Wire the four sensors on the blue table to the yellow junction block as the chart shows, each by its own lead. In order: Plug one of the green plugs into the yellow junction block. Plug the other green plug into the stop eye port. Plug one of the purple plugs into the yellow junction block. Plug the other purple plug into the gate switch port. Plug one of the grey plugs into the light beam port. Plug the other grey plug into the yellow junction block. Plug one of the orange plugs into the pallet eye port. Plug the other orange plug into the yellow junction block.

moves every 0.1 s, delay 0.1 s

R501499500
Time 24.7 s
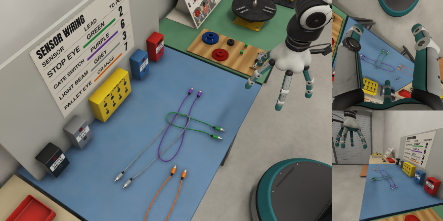C555 R585664393500600500426500432158t500410647i585472647m553573647r447573647l415472647e665538382

B502503502
B507510507
B513520514
B520530521
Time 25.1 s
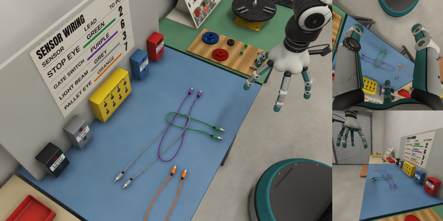C555 R580663389500600500428500431158t500410647i585472647m553573647r447573647l415472647e659538380

B525539527
B530546531
R500500500 B533552535
B534555538
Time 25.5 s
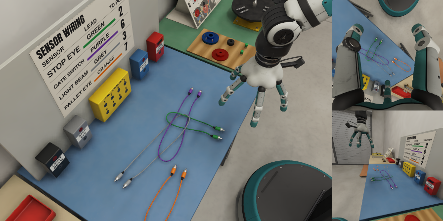C555 R553664372500600500436500424158t500410647i585472647m553573647r447573647l415472647e636538372

B535556539
B535555538
B533552536
B530548533
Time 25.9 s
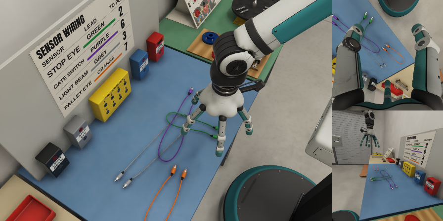C555 R526664350500600500444500417158t500410647i585472647m553573647r447573647l415472647e609538359

B526541528
B521533522
B515523516
B509513510
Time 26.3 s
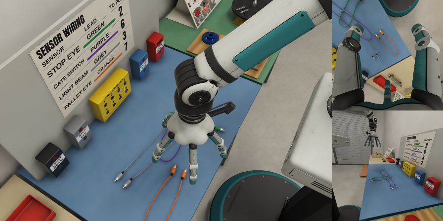C555 R513664337500600500449500414158t500410647i585472647m553573647r447573647l415472647e594538350

hold
hold
hold
hold
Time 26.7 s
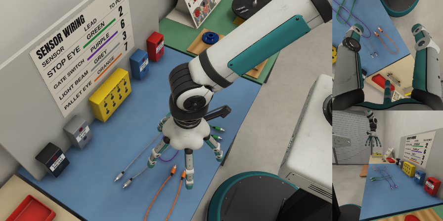C555 R513663336500600500450500414158t500410647i585472647m553573647r447573647l415472647e592538349

hold
Ri501500499l499500499
R502499501i508498496l492498496
Ri516495491l484495491
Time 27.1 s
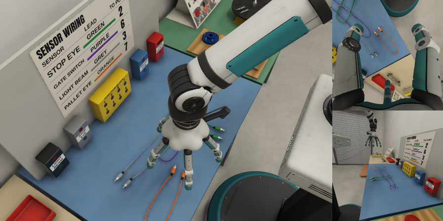C555 R512664336500600500450500414158t500410647i587472646m553573647r447573647l413472646e592538349

Ri520493489l480493489
Ri518494488l482494488
Ri514495489l486495489
Ri506498495l494498495
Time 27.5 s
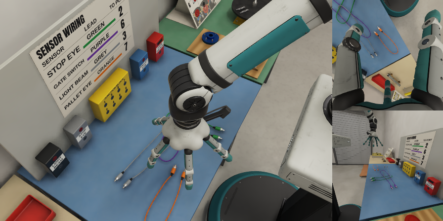C555 R513664336500600500450500414158t500410647i608465633m553573647r447573647l392465633e592538349

hold
Ri504499496l496499496
B503498500
B512491500
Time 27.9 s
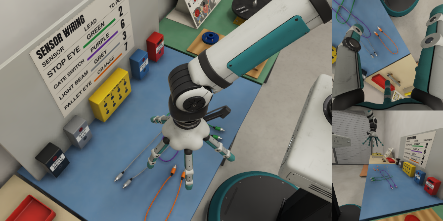C555 R512663336500600500450500414158t500410647i612464630m553573647r447573647l388464630e592538349

B523483500
B530478500
B529480500
B519486500
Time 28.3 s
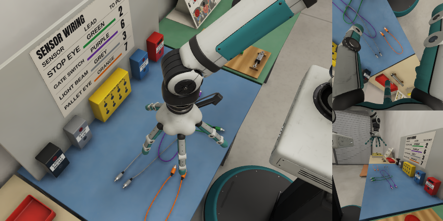C555 R507664350500600500450500414158t500410647i613463629m553573647r447573647l387463629e587538362

hold
hold
hold
hold
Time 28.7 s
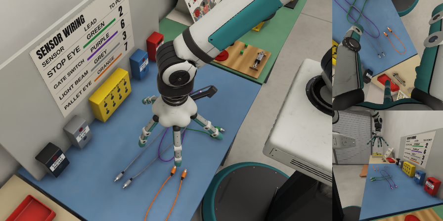C555 R507663349500600500450500413158t500410647i613463629m553573647r447573647l387463629e586538364

hold
hold
hold
hold
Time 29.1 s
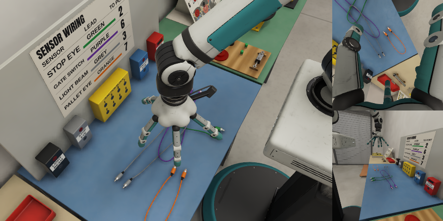C555 R506664351500600500450500414158t500410647i613463629m553573647r447573647l387463629e586538364

R503500501500501500500t500501500m499499500r501499500
R503501503500501499500t500505500m497496500r503496500
R505502504501502498500t500508500m495494500r505494500
R506504506501504497500t500510500m494492500r506492500
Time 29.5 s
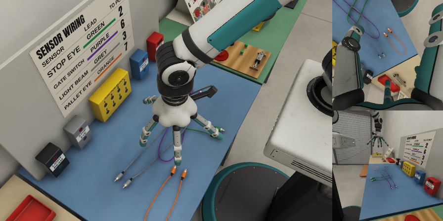C555 R507664351502600501448501414154t500415647i613463629m550569647r450569647l387463629e585538364

R508507508502506496500t500510500m494492500r506492500
R510509510502507494500t500508500m494491500r506491500
R512511511502508493500t500506500m494491500r506491500
R512514513503509492500t500505500m494491500r506491500
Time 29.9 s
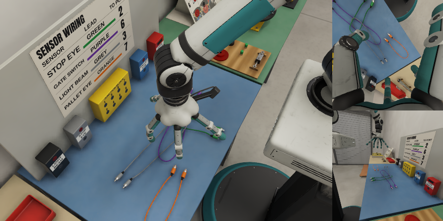C555 R512669356511599503439509421127t500427647i613463629m542557647r458557647l387463629e581539364

R514515515504510492500t500506500m494491500r506491500
R515516515503511491500t500507500m493491500r507491500
R515516515503511491500t500508500m493491500r507491500
R514516515503511491500t500508500m493491500r507491500
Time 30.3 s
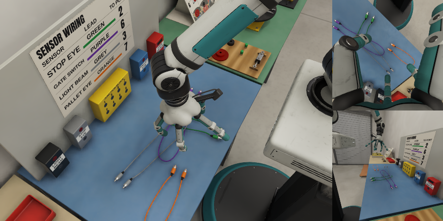C555 R517675362523597505430520431107t500434647i613463629m535548647r465548647l387463629e574542365

R514515516504511491500t500508500m493491500r507491500
R513515516504511491500t500508500m493491500r507491500
R513516516503510491500t500508500m493490500r507490500
R513517516503510491500t500509500m493490500r507490500
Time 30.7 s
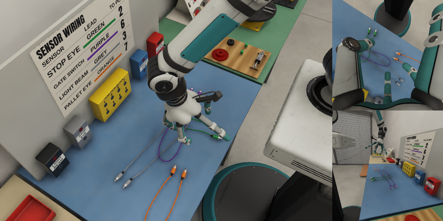C555 R523683369539592504423535446080t500445647i613463629m526536647r474536647l387463629e566547367

R514517516503511491500t500510500m493490500r507490500
R514516515504511491500t500511500m497495500r503495500
R514515515504511491500t500511500m497496500r503496500
R514515515503511491500t500511500
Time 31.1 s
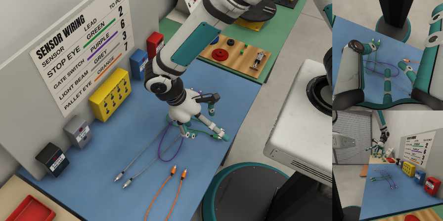C555 R529690375552586502421548461060t500458647i613463629m521529647r479529647l387463629e557553371

R514516516503511491500t500506500
R513516516503510492500t500506500
R513516516504510492500t500504499i499500501m498497499r502497499l501500501
R513516515504511491500i500500501m500500499r500500499l500500501
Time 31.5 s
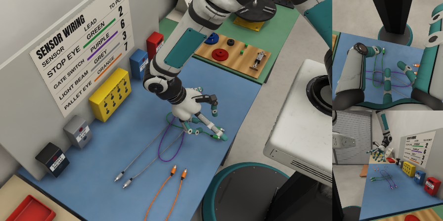C555 R533696381561579497423558474053t500465647i613463629m520527647r480527647l387463629e550560376

R514516515503511491500t500501500
R513516516503511491500m501501500r499501500
R513516516503510491500
R513517516504510491500i501500499l499500499
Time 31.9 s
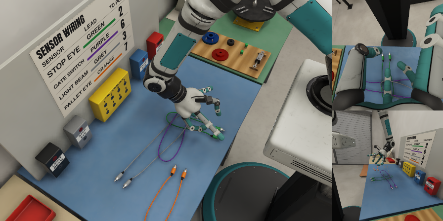C555 R539703388570571490429569490052t500466647i611464631m520528646r480528646l389464631e543570383

R513517516504511491500
R513517516503511492500
R513516515503510492500i502499498l498499498
R512515514503510492500
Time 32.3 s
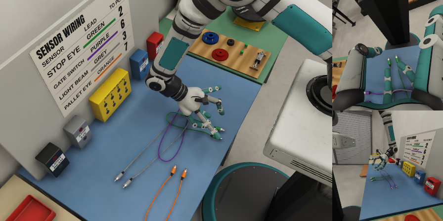C555 R544710394577562482438578504053t500466647i611464631m520528646r480528646l389464631e538580392

R511514513503509493500
R510512511502507494500
R508509509502505495500
R506507507502504497500
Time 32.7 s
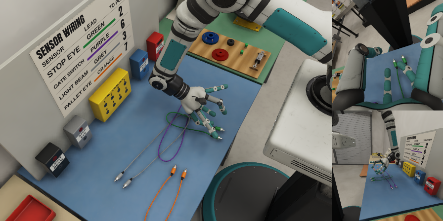C555 R548716399580555475447584514053t500466647i613463629m520528646r480528646l387463629e536588399

R504505505501503498500
R503502503501502499500
hold
R501500500500500500500
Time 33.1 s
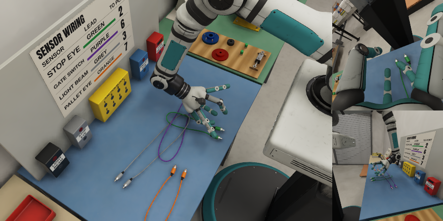C555 R548717400580553473449585517053t500466647i613463629m520528646r480528646l387463629e536590401

R501500500
hold
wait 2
R502499501
R503498501
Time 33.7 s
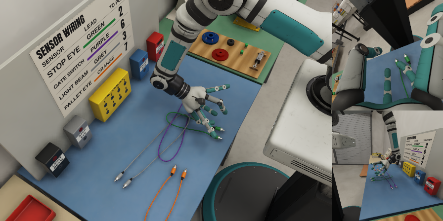C555 R548717400580553473449585516053t500466647i613463629m520528646r480528646l387463629e536591401

hold
hold
hold
R502504500500500501500t500503500m498498500r502498500
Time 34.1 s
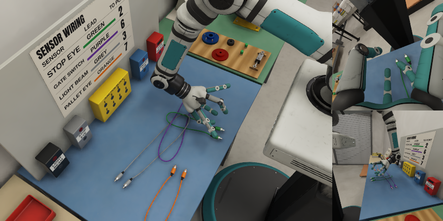C555 R549717400580553473449585516053t500466647i613463629m520528646r480528646l387463629e536590401

R503509499501500502500t500504498i499500500m498498499r502498499l501500500
R505514499501501503500t500512496i497501502m494492497r506492497l503501502
R506516498501501504500t500501500i500500499m499499500r501499500l500500499
R506518498501501505500t500504499i502500498m498497499r502497499l498500498
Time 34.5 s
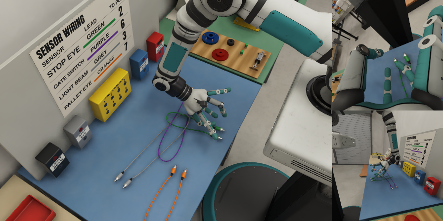C555 R550723399577557473446582518040t500473645i608465634m517523645r483523645l392465634e536593401

R506518497502500505500t500495502i502499498m502502502r498502502l498499498
R505515498502500504500
R503511498501500503500
R502506499
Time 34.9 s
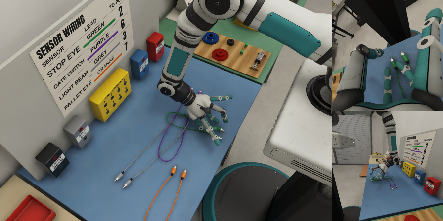C555 R551730398575561474442579520045t500469646i607465634m518525647r482525647l393465634e535595402

R502502500
hold
hold
R502503501
R502507501
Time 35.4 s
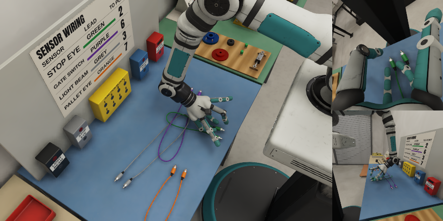C555 R552731398574562474442579520046t500469646i607465634m518525647r482525647l393465634e535596402

R502507502
R501505502
R502503502
hold
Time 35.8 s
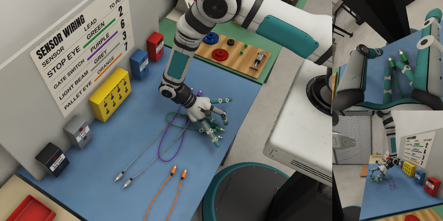C555 R552733399574562474442579520045t500469646i607465634m519524647r482525647l393465634e534598403

Rm499501500
R501499500m499502500
Rt500501500i505499495m498500500r501499500l494499495
R501500500t500502499m498499499r502498499l495499495
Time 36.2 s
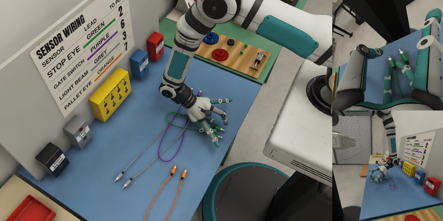C555 R552733399574562474441579520045t500469646i607465634m518524647r482525647l393465634e535598403

R501502500t500507498i503499497m496495498r504494498l497499497
R502502500t500502500i505498495m499498500r502498500l498499497
R502502500t500503499i505499496m498498499r502497499l499500499
Rt500511495i502499498m494492496r506492496l503501503
